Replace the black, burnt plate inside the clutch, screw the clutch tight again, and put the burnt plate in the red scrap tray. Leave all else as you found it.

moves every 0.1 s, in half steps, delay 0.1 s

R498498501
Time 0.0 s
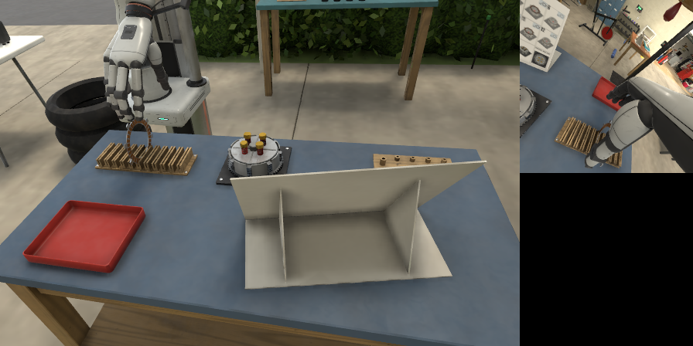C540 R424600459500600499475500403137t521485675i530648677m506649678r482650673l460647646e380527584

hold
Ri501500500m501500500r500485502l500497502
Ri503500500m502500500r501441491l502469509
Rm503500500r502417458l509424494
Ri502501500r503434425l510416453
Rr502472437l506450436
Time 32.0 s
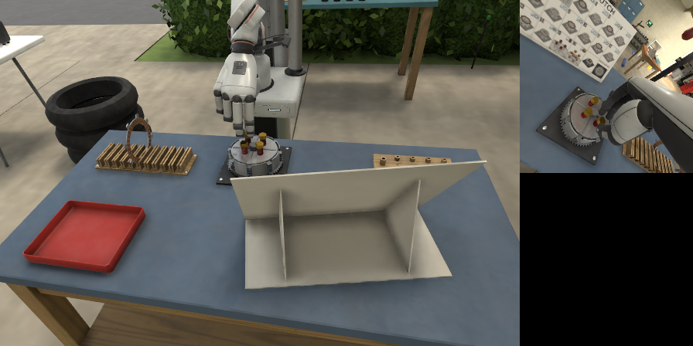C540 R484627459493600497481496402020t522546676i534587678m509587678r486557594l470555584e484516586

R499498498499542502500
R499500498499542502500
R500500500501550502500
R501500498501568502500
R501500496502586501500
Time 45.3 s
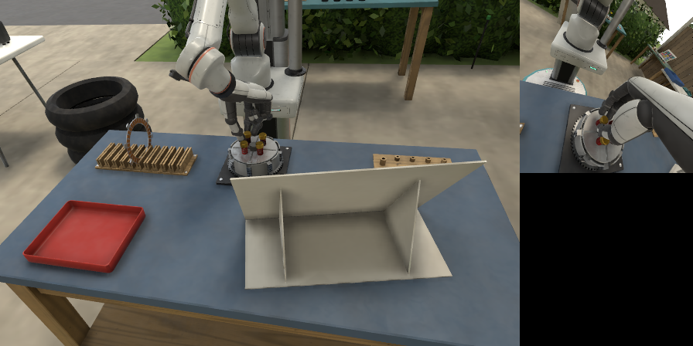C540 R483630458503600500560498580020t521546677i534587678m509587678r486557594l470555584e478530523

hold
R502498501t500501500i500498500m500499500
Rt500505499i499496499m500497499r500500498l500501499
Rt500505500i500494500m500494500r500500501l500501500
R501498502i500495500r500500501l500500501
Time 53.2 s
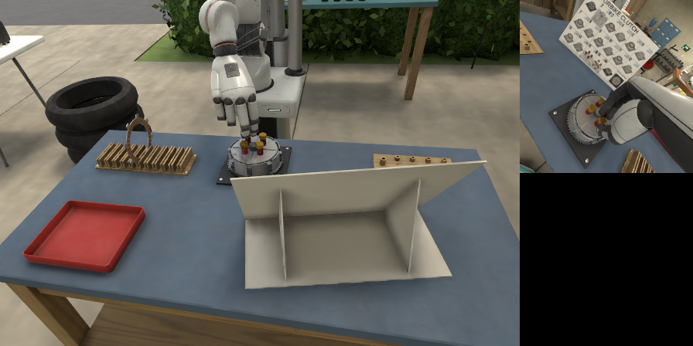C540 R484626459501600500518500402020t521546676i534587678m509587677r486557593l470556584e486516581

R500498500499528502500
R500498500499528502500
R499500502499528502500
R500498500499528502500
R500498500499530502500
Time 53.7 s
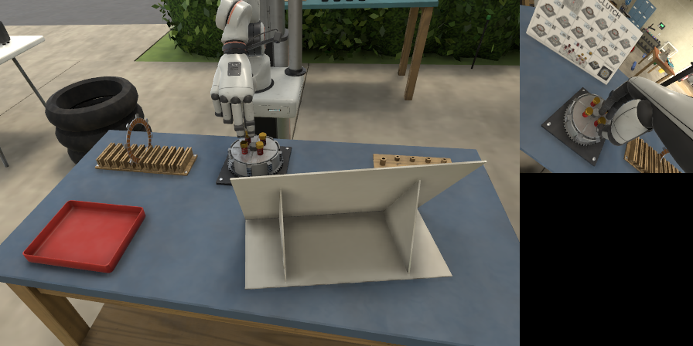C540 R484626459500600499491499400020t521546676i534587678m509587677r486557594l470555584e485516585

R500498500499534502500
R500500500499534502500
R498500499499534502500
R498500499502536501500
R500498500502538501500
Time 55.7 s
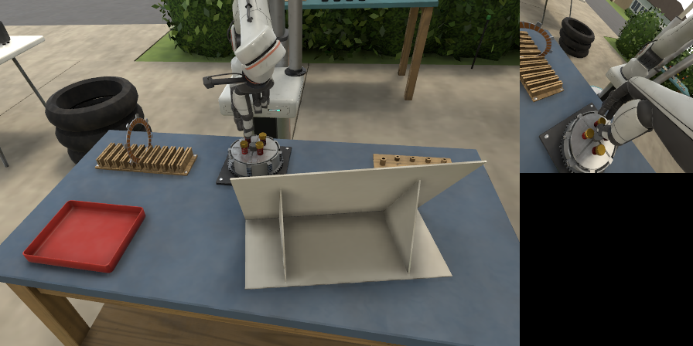C540 R484627457499600500486500599020t521546676i534587678m509587677r486557594l470555584e488530523

R499514504497606495500
R499510504497582495500
R499504502497540495500
R502498501497510495500
hold
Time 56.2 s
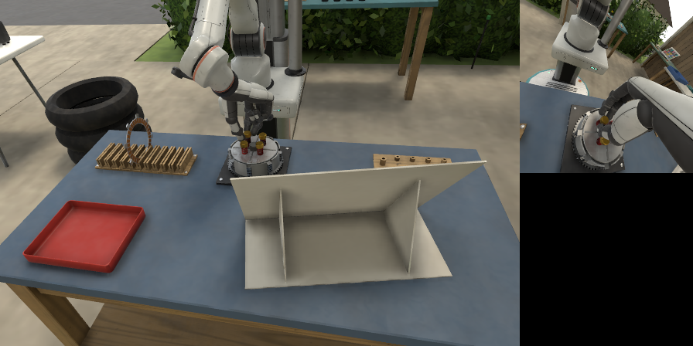C540 R483630458499600500560500580020t521546676i534587678m509587677r486557594l470555584e479530524

R499498502
Ri500499499
R499498502t500503499i500497499m500499500r500500499
R501498502t500501500i500497500r500501500
Rt500503501i500497501m500496501
Rt500502501i500496501
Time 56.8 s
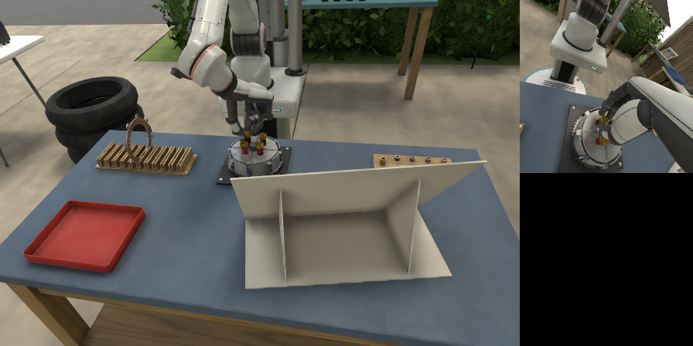C540 R484630457501600499560500580017t521547676i534584678m509586677r486557594l470555584e479530524

Rt500504500i500497500m500495500
R499498502500476500500t500499499i500500499m500494499
R499500502500434500500t500502499i499497499m500499499
R502500501500404500500t500507498i499494498m500498498r500500499l500500499
R502500501500392500500t501513497i499492498m500497498r500500496l500501497
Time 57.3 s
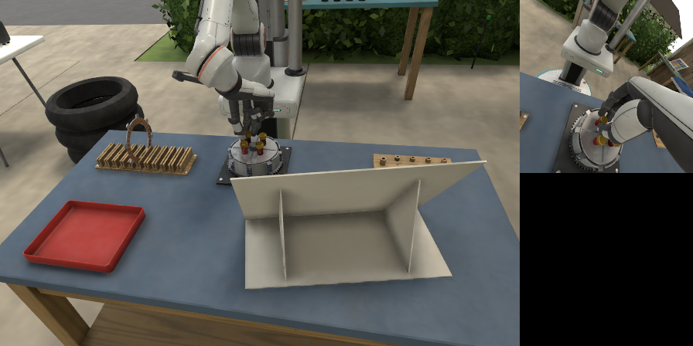C540 R484630458502600499541500591014t522548676i534583678m509582678r486558594l470555584e481531523

R501498502501392502500t501515496i498491497m500494497l501501496
R499498502501394504500r500500496l501501496
R499500502499394502500m500494498r500500496l501501496
R499498504499394502500r500500496
R499498504499394502500r499501496l500501497
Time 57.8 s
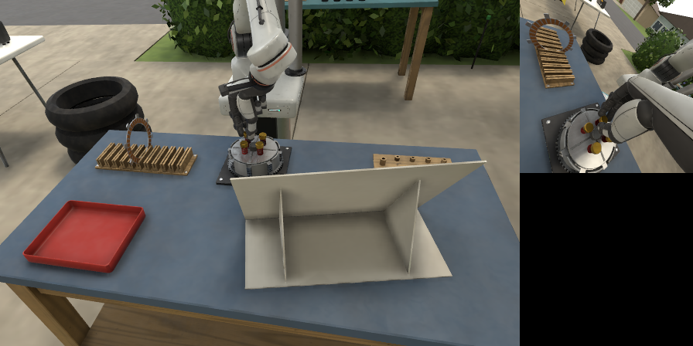C540 R484630458502600500445501583011t521550676i534582678m509581677r486557588l470557579e492527528

R499498504499394502500r499501496l500501497
R497498503499394502500
R497500503499396502500r500501496l500501497
R497500503498396501500
R497498503498396499500
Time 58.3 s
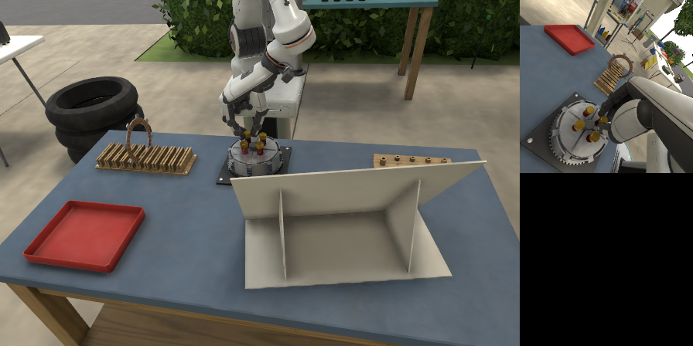C540 R484630458501600501400501498011t521549676i534581678m509581677r486558582l469558574e491518551

R497500503498398499500i499492498r500502498l500501499
R497500503498402499500
R497500503496412499500
R497500503497440497500
R497500503499460498500
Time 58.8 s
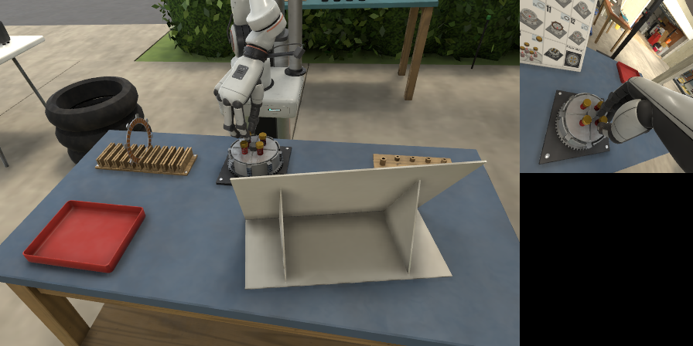C540 R484629458499600501443500418010t521549676i534581679m509581678r486560579l469560572e484515577

R498502501499468498500
R499500502499468498500
R499500502499470498500
R498502501499470498500
R498500501501472498500
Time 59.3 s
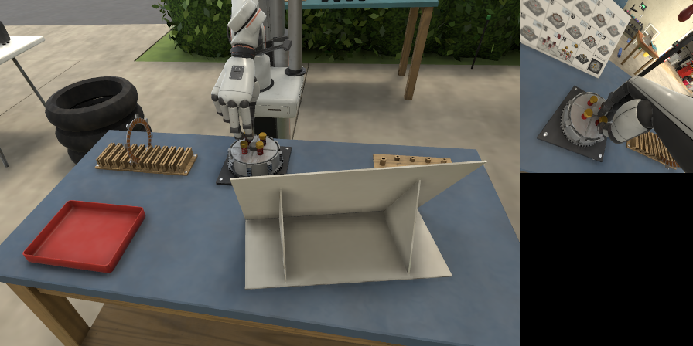C540 R484629458499600500475499403010t521550676i534581679m509581678r486560579l469560572e485516583

R498500501501472498500
R498502501501474498500
R498500501499474498500
R499500502499472498500
R499500502500474500500
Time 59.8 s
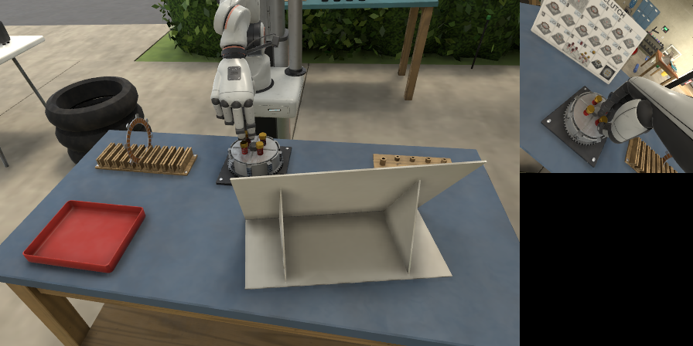C540 R483629458499600499501499400010t521550676i534581679m509581678r486560579l469560572e486516582

R499500502500474500500
R499500502501472498500
R500500500501466498500
R500500500501460498500
R498500499501456498500
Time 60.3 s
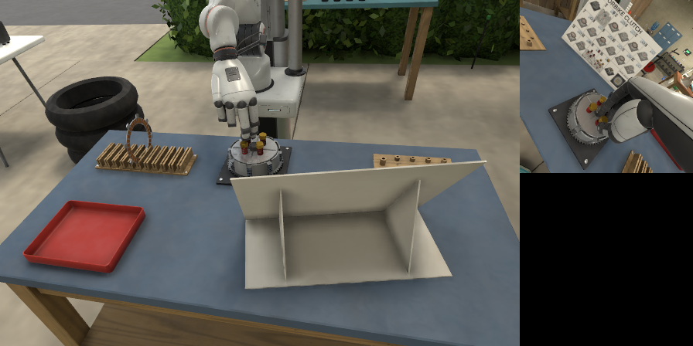C540 R483629458499600499528499404010t521550676i534581679m509581678r486560579l469560572e486515578

R498500499501456498500t503514496r499501500
R498500499501452498500
R499500502501436498500
R500498500501422498500
R498498499501410498500
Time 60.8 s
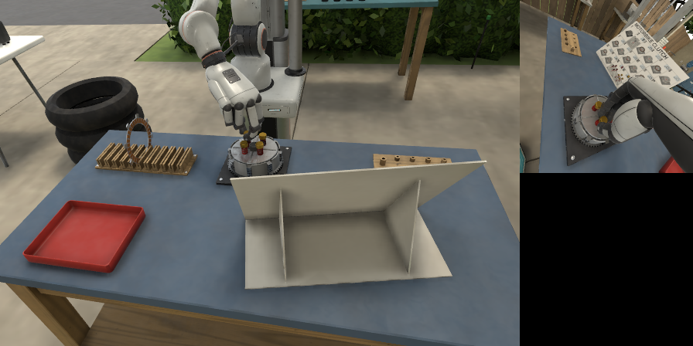C540 R483629458499600498569499428010t521550676i534581679m509581678r485561579l469560572e483516566

R498500499502398499500
R500502500504394499500
R498502499504396499500
R498500499504426499500
R500500500504468501500
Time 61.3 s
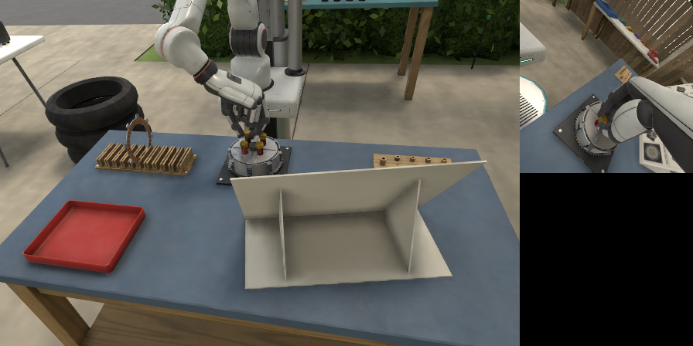C540 R483629458501600497599499513010t522550677i534581679m509581678r485561579l469560572e476522540

R499500502504494501500
hold
Rt501511497i498493497m500497498
R499498502t501510497
R499494502
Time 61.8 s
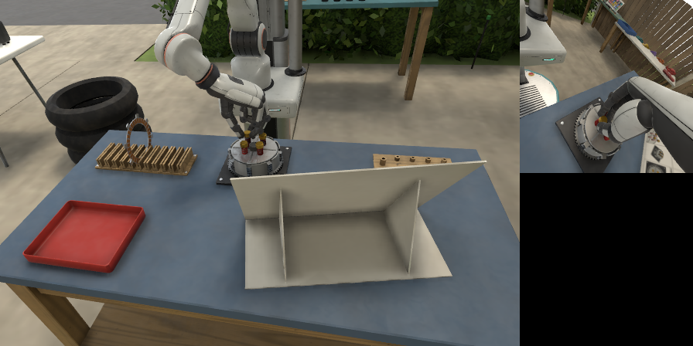C540 R483629457501600499597499526011t522550677i534581679m509581678r485561579l469560572e475524536

R499490502i498493498
R499490502
R499490502
R499490502
R499492502
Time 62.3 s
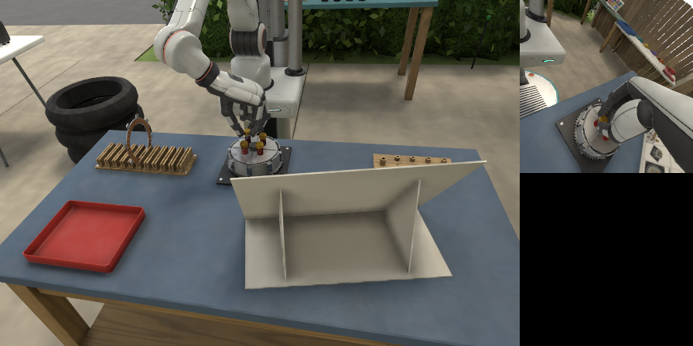C540 R483628457501600499597499526011t522550676i534582679m509581677r485561579l469560572e476523536

hold
hold
R501480502500502500500
R508462500500506500500
R534464500500520500500
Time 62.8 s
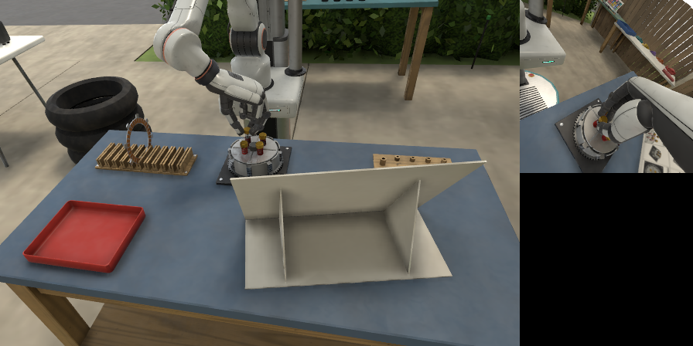C540 R484626457501600499597499525011t522550676i534582679m509581677r485561579l469560572e476523537

R563480498500532500500
R587494497499540502500t501511497i498492497
R600500495499548502500t502513496i498491497
R606504497498552499500t502514496m499495498
R603508498496550499500
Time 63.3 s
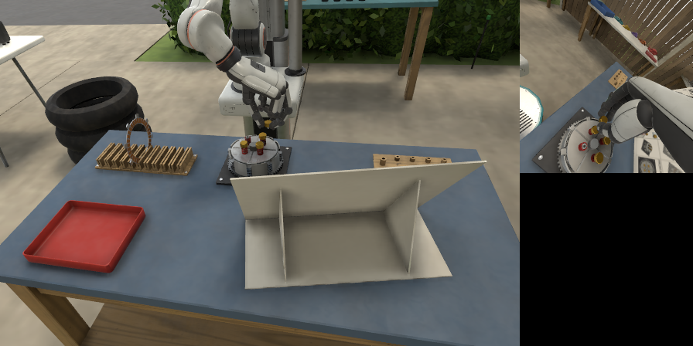C540 R501621455499600501600501494011t522550676i534582678m509581677r485561579l469560572e481519547

R606510497494552498500
R604512496494550498500i498490497
R604512496495550496500
R599512497497548497500
R587508497496542499500
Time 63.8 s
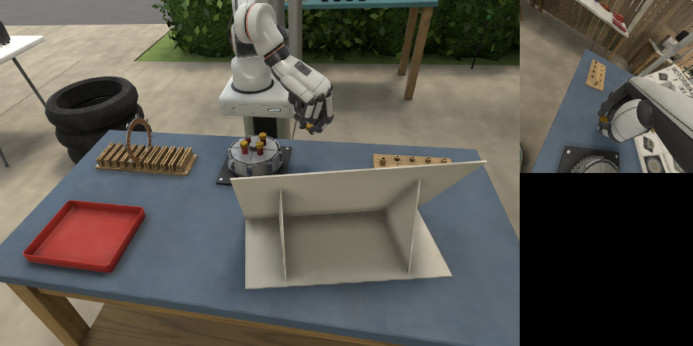C540 R532625453499600501584501446010t522550676i534582679m508581677r485561579l469560572e488516558

R574508498494536498500
R565508499494532498500
R559506499496530499500
R553504497496526499500
R551504499496524499500
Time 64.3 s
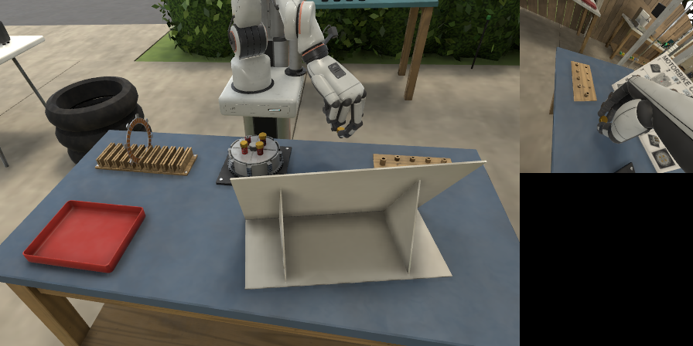C540 R549627451499600501565501424010t522550676i534582679m508581677r485561579l469560572e490516559

R548506500498522499500
R548506500498522499500
R547506498498522499500
R547504498498524499500
R547504498498524499500
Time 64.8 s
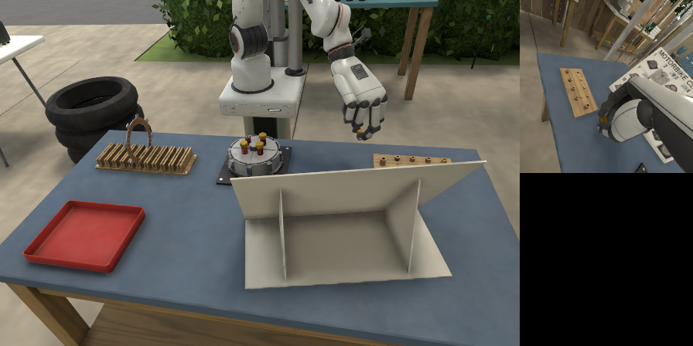C540 R563629450500600500546500411010t522550676i534582679m508581677r485561579l469560572e495517556

R549504498498524499500
R559508497498530499500
R570508496498536499500
R573516495498530499500
R564526497t501514496m500496499
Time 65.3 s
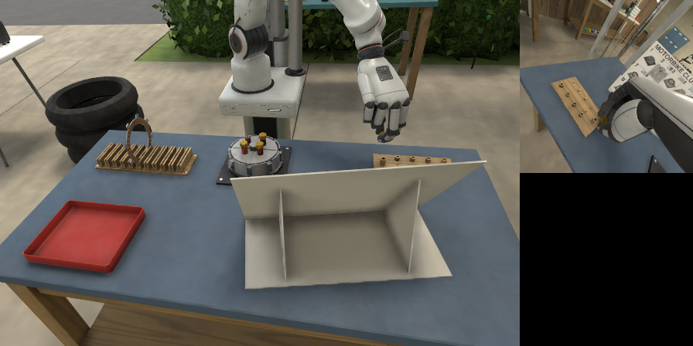C540 R579631449501600500521500402010t522550676i534582679m508581677r485561579l469560572e505521550

R546536499500504500500
R521538500
R502528501498500499500
R495512503
R498500501
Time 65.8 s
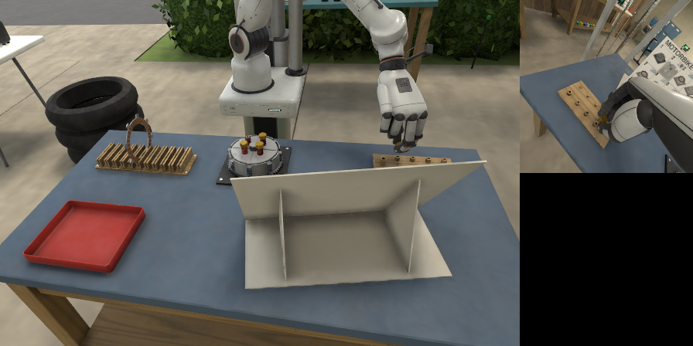C540 R589640448500600500514500401010t521550676i534582679m508582678r485561579l469560572e515525543

Rt501509498i498492497m501497499
hold
hold
Rt502510497
R498498501
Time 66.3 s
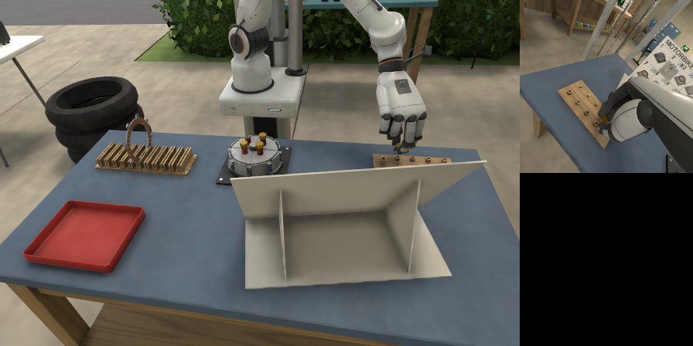C540 R589640448500600500514500401011t521549677i534581678m509582678r485561579l469560572e514525543

hold
hold
R500506500
R502514501
R502516501
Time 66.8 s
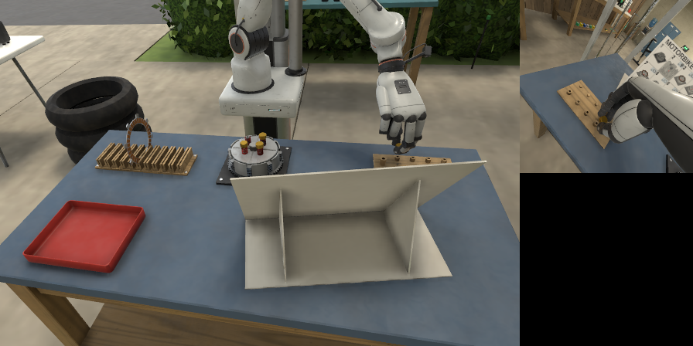C540 R589641448500600500514500401011t521549677i534581678m509582678r485561579l469560572e515526543

R502514501
R499508502
hold
hold
hold
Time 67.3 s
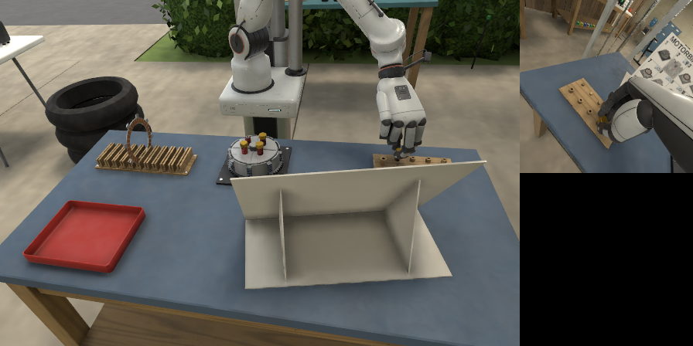C540 R590644448500600500514500401011t521549677i534581678m509582678r485561579l469560572e516527542

R498500501
hold
R498504501
R499504502
R499506502
R499504502
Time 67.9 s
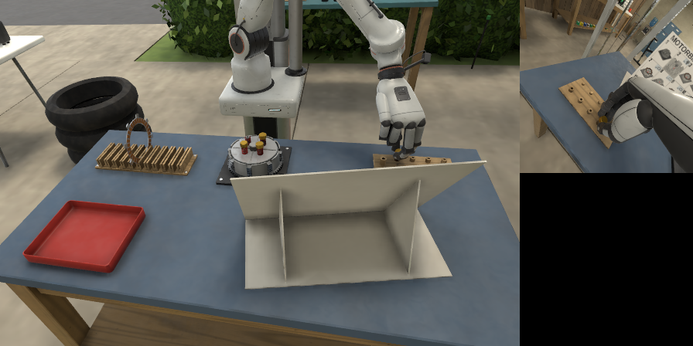C540 R590645448500600500514500401011t521549677i534581678m509582678r485561579l469560572e516527542

R498506501t503511497
R498508499
R498506499
R499506502
R499506502
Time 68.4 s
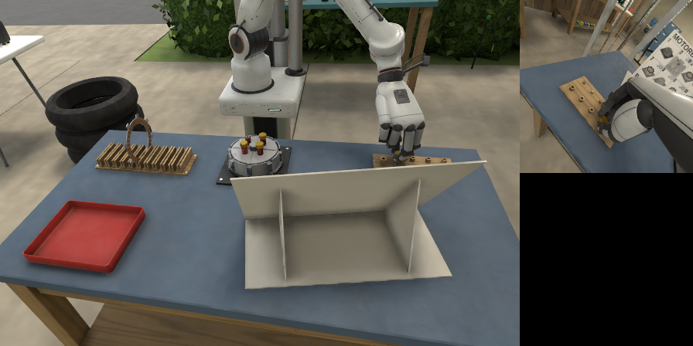C540 R590647448500600500514500401011t521549677i534581678m509581678r485561579l469560572e517527541

R500506500
R498498501t503512497
Rt503513496m499497498
hold
hold
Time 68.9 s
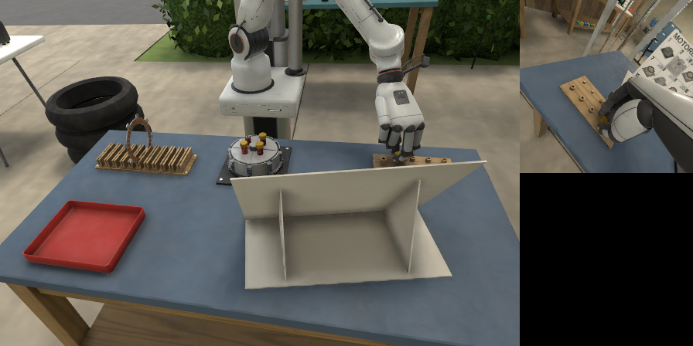C540 R590648448500600500514499401011t522549677i534581678m509581678r485561579l469560572e517528541

Ri498492497m500497499
hold
R500498500t502511497
Rt501505499i499496499m500499499
Rt500499500i500501500m500501500
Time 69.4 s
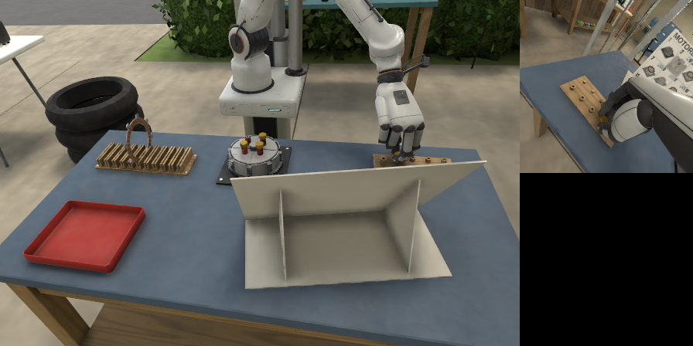C540 R590648448500600500514500401011t522550676i534581678m508581678r485561579l469560572e517528541

hold
Rt500499500i500502500m500502500
Rt500499500i500502500m500503500
Rt501497500i500504500m500504500
Rt501497499
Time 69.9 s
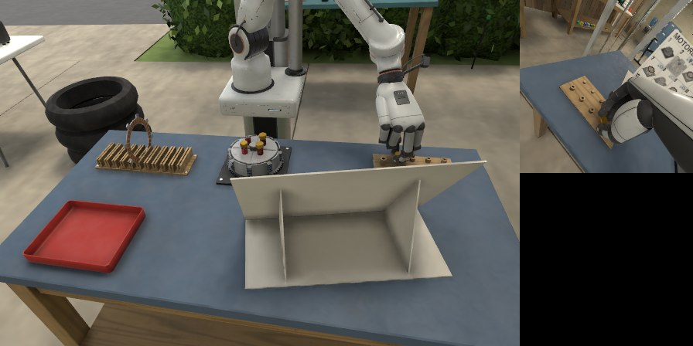C540 R590648448500600500514500401016t521547677i534584678m508583677r485561579l469560572e517528541

Ri500503500r500499501l500499501
Rt499500500m500501500r501496504l501497504
Rr500497509l502496506
R498490501r500500507l501499506
R498478501t500501500m501501500r500500504l500499504
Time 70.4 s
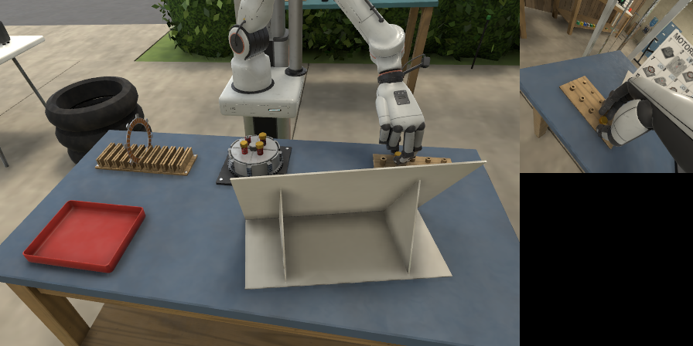C540 R590648448500600500514500401022t521545677i534588678m508587677r486557586l470556578e517527541

R498468501r500500503l500500502
R499466502r500500503l500500502
R499476502r500500503l501500502
Rr500500503l501500502
Rl501500502
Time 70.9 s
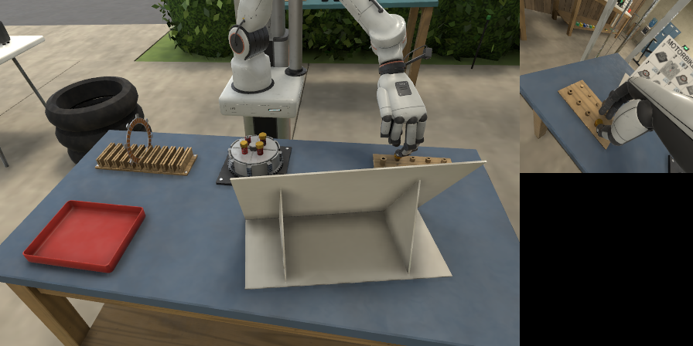C540 R590641448500600499514499401022t521545676i534588678m509588677r486558591l469556582e515526543

Rr500499502l500500502
R498496501
R494486500500506500500
R487472500500514500500
R471466499500534500500
R450470499500558500500
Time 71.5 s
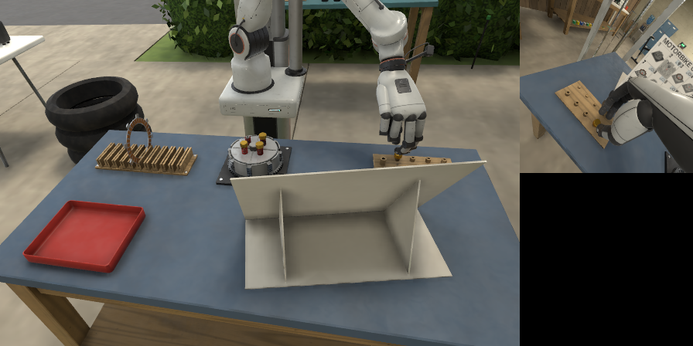C540 R588638448501600500506500400021t521545676i534588678m509588677r486557594l469556584e514525544

R435478499499572502500
R432482498499578502500
R430486497499580502500
R430486497501580502500
R430484497501578502500
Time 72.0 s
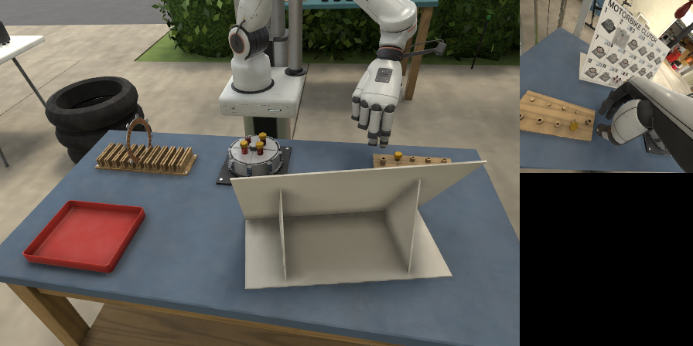C540 R573633447502600499448500415021t521545676i534588678m509588677r486557594l469556584e516526544

R430486497503578505500
R430486497503578505500
R430486497501580502500
R432486498501578502500
R432486498501578502500
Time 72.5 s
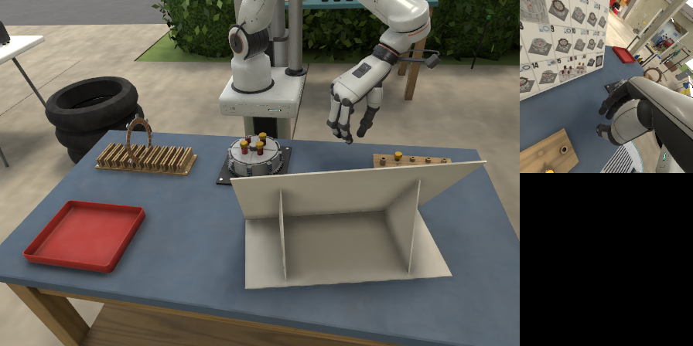C540 R555628447501600499404501472021t521545676i534588678m509588677r486557594l469556584e519531535

R430486497502578501500
R430486497502576501500
R430486497504578501500
R432486498504578501500
R432486498502578501500
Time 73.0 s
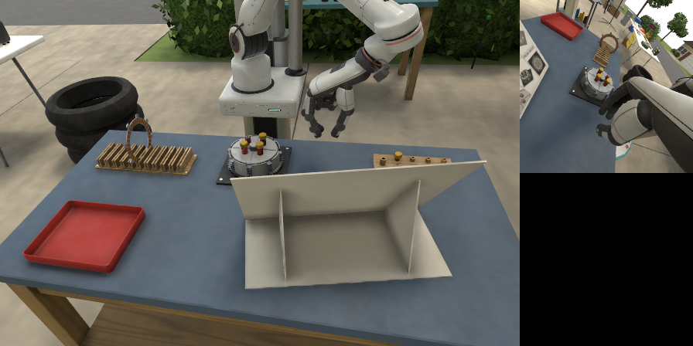C540 R536624446501600499410501543021t521545676i534588678m509588677r486557594l469556584e515536523

R430486497502578501500
R430486497502578501500
R428488497502578501500
R427490499500578500500
R427492499500578500500
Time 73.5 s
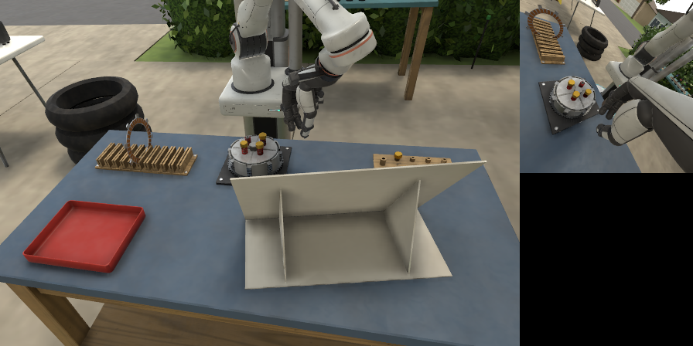C540 R518621445500600499462501593021t521545676i534588678m509588677r486557594l469556584e504540514

R429492499501576498500
R429494499501576498500
R429498499500576500500
R433502500500572500500
R452512500499552498500
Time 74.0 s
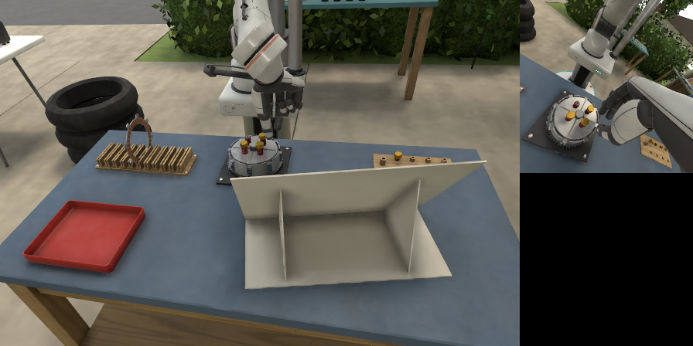C540 R499620445499600500534500594021t521545676i534588678m509588677r486557594l469556584e488538513

R473522500499528498500
R491520501498510499500
hold
R499500504
hold
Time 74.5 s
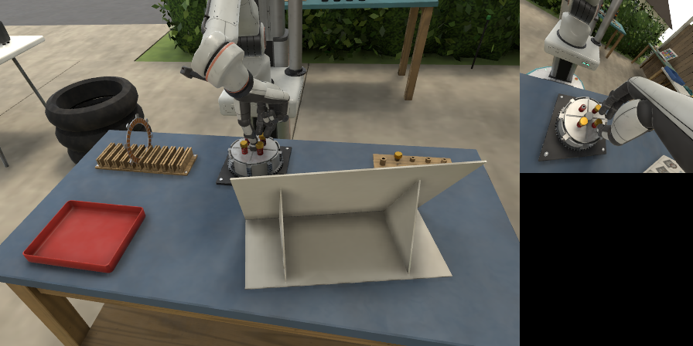C540 R492624444500600501558500581021t521545676i534588678m509588677r486557594l469556584e482537515

hold
hold
R498506501499500491500
R495516503499500483500
R491520501500500481500
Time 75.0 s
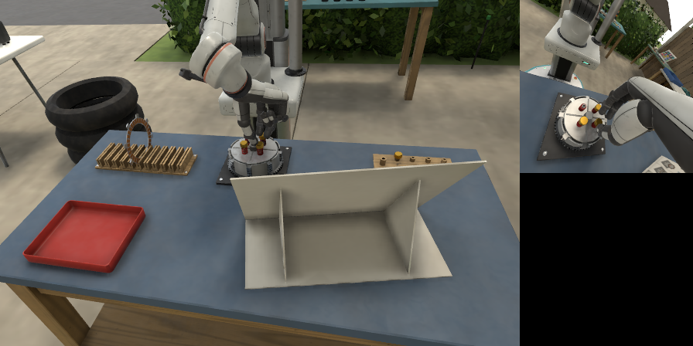C540 R492625444504600499558498582021t521545676i534588678m509588677r486557594l469556584e482536515

R493520502499500483500
R497520503499500489500
R499518504
R499510502
hold
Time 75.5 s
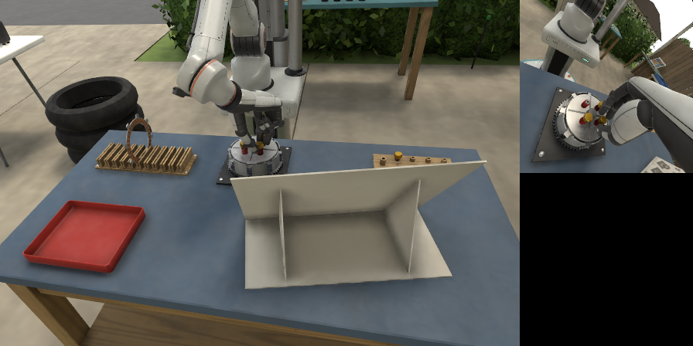C540 R492630444514599499557493582021t521545676i534587678m509588677r486557594l469556584e479538513

Ri500501500
Rt500502500i500497500m500498500
Rt500505500i500495500m500496500
Ri500495500m500496500
Rt500504500i500499500m500496500
Rt500499500m500499500
Rt501509497i499494498m499496498r500501498l501500499
Rt501518494i498489496m499493496r500500496l501501496
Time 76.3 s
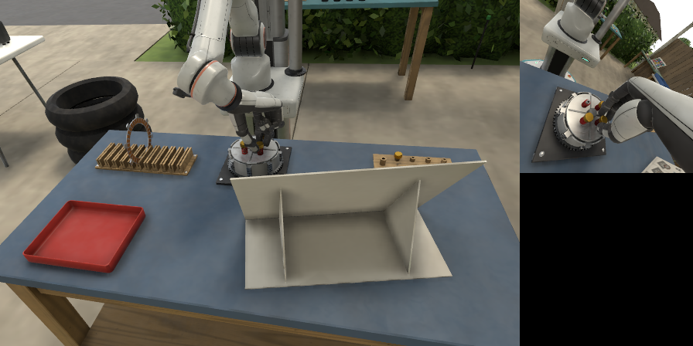C540 R492631444514599499557493582015t522548677i534584678m509584678r486557594l469556584e479538513

Rt501519494i498489496m499492496r500500496
Rr500500496l501501496
R499498502501494498500r500500496l501501497
R500498500501464498500r500500496l500501497
R502498501500430500500r500501496l500500497
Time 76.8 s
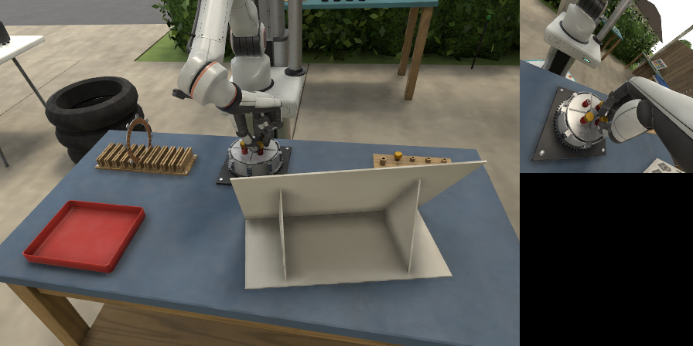C540 R492631444515599500553492585010t521551676i534582678m508583677r486557587l470558578e479539513

R502498499499410502500t501520493i498489496m500492496r500501496l500501497
R502498499501404502500t500522492i497488496m500492497r500501496l500501497
R502498501501402502500t497524491i497485495m500492497r499501497l500501497
R501498502501398504500t495523491r499501497
R499498502499394504500t492522491i497483494r499502498
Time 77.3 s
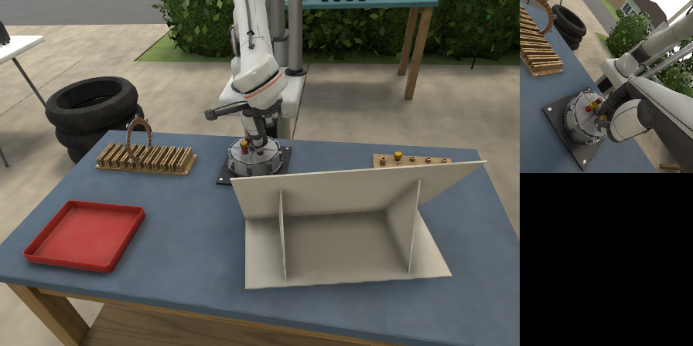C540 R493631444511599510472494596007t529553676i534583678m508579676r486558581l469559573e490544507

R499498502499390502500t491520492i497486495m501496497
R501498504499390502500t494523491i496486495m501493496r500502499
R500498506499394502500r500502499
R500498506499396502500t500525491i497490496
R500498508498394501500t502525491
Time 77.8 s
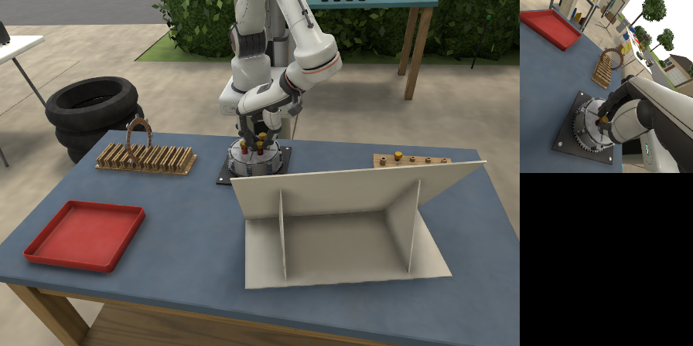C540 R493631444497599513404494526009t520550676i534579677m509582677r486561580l469559573e500532522

R499498510498394501500
R497498510498398499500
R495498509499406498500
R493498508499410498500
R493498508499416498500
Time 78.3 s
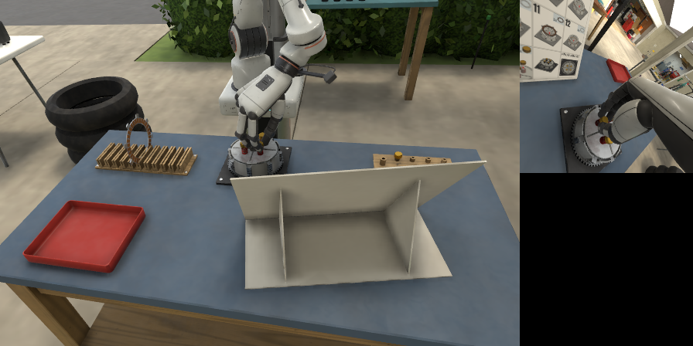C540 R494631445488599505424494435009t520550676i534579677m509582677r486561579l469559573e493519550

R493498508497424497500
R492498506497440497500
R493500504499448498500
R493500504501450496500
R493500504499458496500
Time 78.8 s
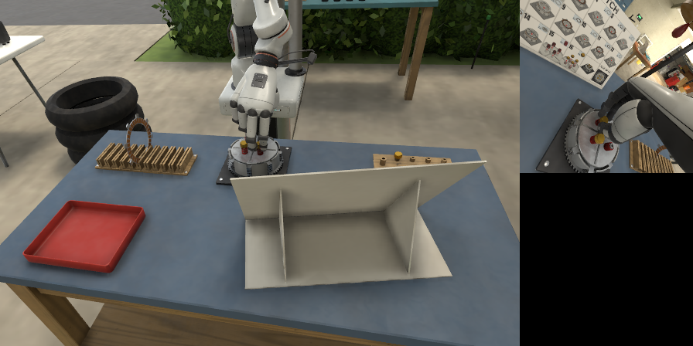C540 R493630446487599496478493403009t520551676i534579677m509583677r486561579l469559573e486515567

R491500501499472496500m499489495
R493500502499482496500
R494500500501484498500
R494500500501484498500
R494500500501484496500
